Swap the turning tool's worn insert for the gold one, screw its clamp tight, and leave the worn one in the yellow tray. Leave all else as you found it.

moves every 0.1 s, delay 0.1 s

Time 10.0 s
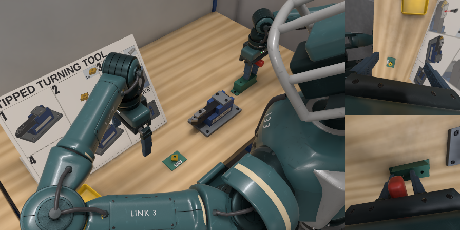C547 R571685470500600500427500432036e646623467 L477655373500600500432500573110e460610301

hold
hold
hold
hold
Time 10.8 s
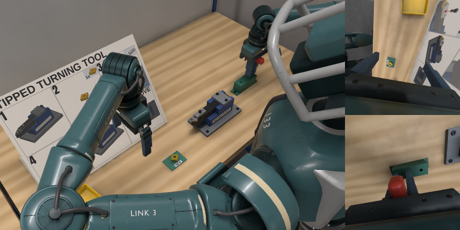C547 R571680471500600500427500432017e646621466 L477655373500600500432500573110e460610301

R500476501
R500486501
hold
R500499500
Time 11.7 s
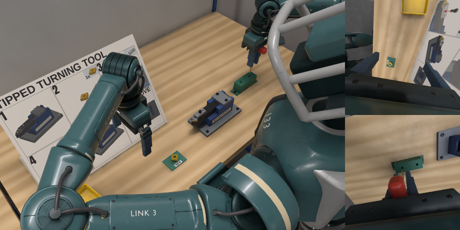C547 R570671470500600500427500432017e645618466 L477655373500600500432500573110e460610301

R476468472500517500500
R468478464500527500500e465475504
R462492459499536500500e457475503
R460500456499540500500e452475500
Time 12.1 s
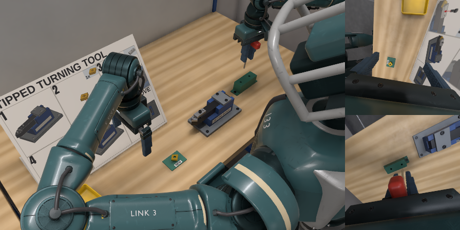C547 R558659456500600501409500459017e629607468 L477655373500600500432500573110e460610301

R460501454499541500500e449476496
R460501454500540500500e448477492
R459501454500540501500e447477486
R460501456499541501500
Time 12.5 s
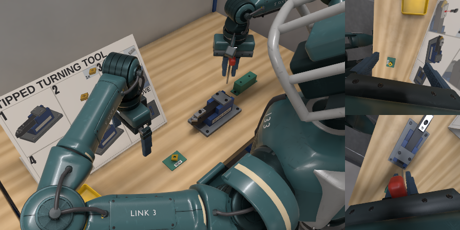C547 R543659438501600501401501511017e612599466 L477655373500600500432500573110e460610301

R462501459499540501500
R469504467500532501500
R478507476500523501500
R485509484499512501500
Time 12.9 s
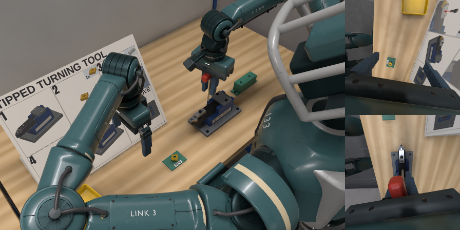C547 R526660419500600501424500566017e588590455 L477655373500600500432500573110e460610301

R489510489499504500500
R494507495
hold
hold
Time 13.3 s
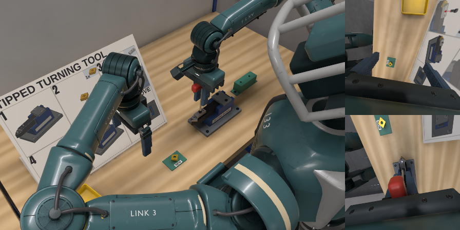C547 R522664415501600500429501571017e584591454 L477655373500600500432500573110e460610301

R501500500
hold
R500501500
R499504501
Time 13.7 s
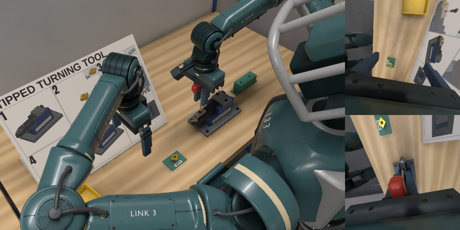C547 R522664415500600500429500571017e584591454 L477655373500600500432500573110e460610301

R499507501
R499506501
R499506501
hold
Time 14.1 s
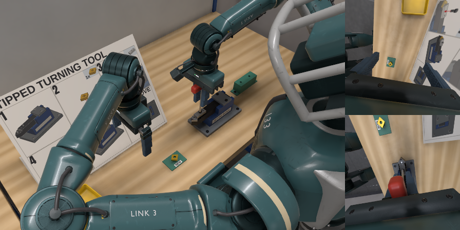C547 R522665415500600500429500571017e584592454 L477654373500600500432500573110e460610301

hold
hold
R500502501
R500500502
R500499502
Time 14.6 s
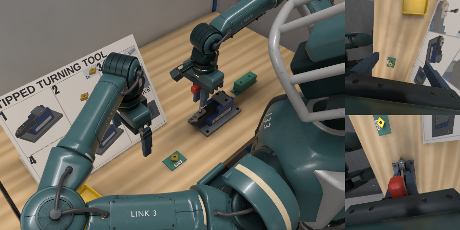C547 R522665416500600500429501571017e584592454 L477655373500600500432500573110e460610301

hold
hold
hold
R501500500
R501502500
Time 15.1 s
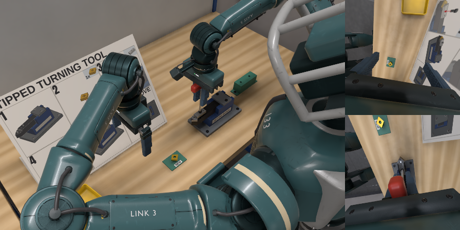C547 R522665416500600500429500571017e584592454 L477655373500600500432500573110e460610301

R500504500
R500504500
R500503500
hold
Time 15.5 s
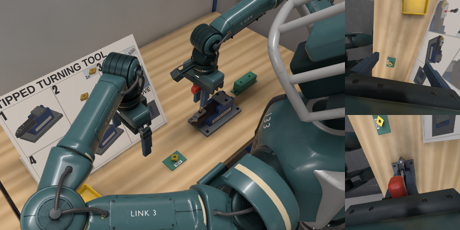C547 R522666416500600500429500571017e584592454 L477655373500600500432500573110e460610301

hold
R500502499500478501500
R500502499500455501500
R500502499500447500500
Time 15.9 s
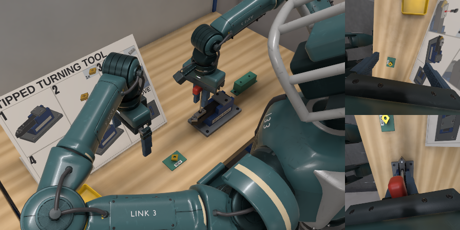C547 R522666416500600500410500545017e584595456 L477655373500600500432500573110e460610301

R501502500500447500500
R501502500500447500500
R501502500500447500500
R501502501500446500500e500511506
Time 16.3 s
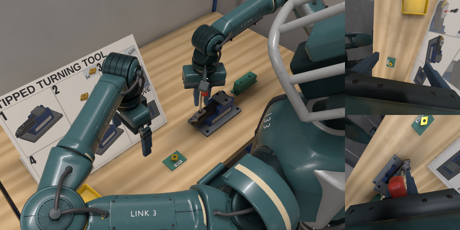C547 R523666415500600500403500477017e583599458 L477655373500600500432500573110e460610301

R501502501500446500500
R501502501500447500500
R501502501500447500500
R500502501500446500500
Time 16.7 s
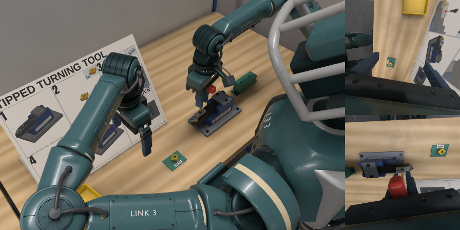C547 R523666416500600500449500414017e583604460 L477655373500600500432500573110e460610301

R500502501500446500500
R499501502500447500500
R499501502500447500500e500509503
R499501501500447500500
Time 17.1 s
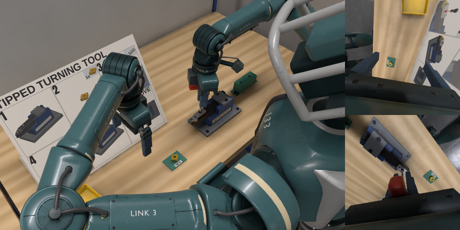C547 R523666416500600500527500404017e582609462 L477655373500600500432500573110e460610301

R499501501500447500500
R499501501499446500500
R499501501499446500500
R499501500500447501500e500507502
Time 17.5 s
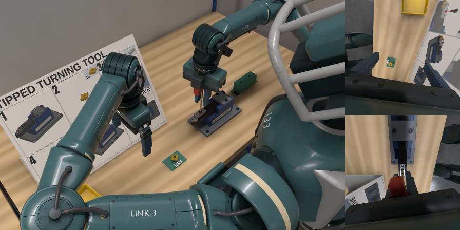C547 R523666417500600500592500462017e582615463 L477655373500600500432500573110e460610301

R499501500500447501500
R499501500500446500500
R499501500500447500500
R499502500500447500500
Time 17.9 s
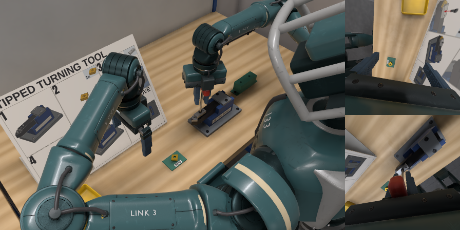C547 R523666417500600500592500540017e581618464 L477655373500600500432500573110e460610301

R499502499500447500500
R499502499500447500500e497505499
R499502499500447500500
R500502499500447500500
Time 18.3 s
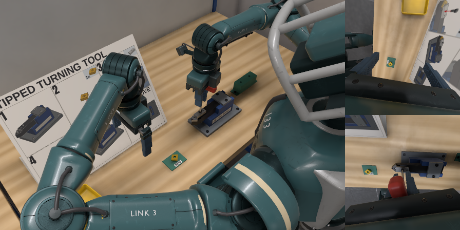C547 R522666416500600500544500590017e580620464 L477655373500600500432500573110e460610301

R500501499500451500500
R500498500500472499500
R500495500500498499500
R500495501500525500500
